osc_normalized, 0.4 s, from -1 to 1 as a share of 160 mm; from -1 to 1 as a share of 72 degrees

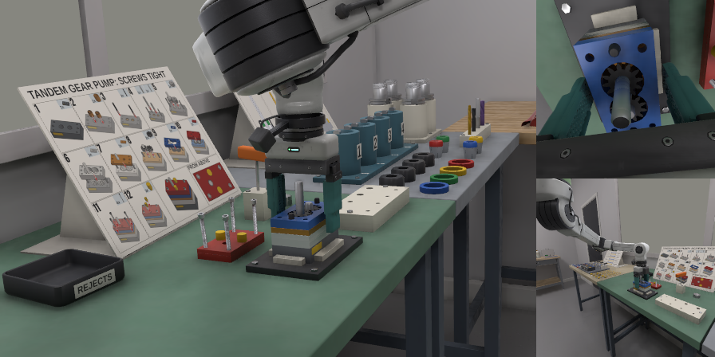R 656 -231 896, 0 0 -100, 92 -39 0, 75. Base. Camera 612 724 1169, 10 -97 -21, -99 -8 -6

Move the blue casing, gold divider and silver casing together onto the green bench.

[0.002, 0.000, -0.002, 0.000, 0.000, 0.000, 0.22, 0.000, 0.000, 0.000]
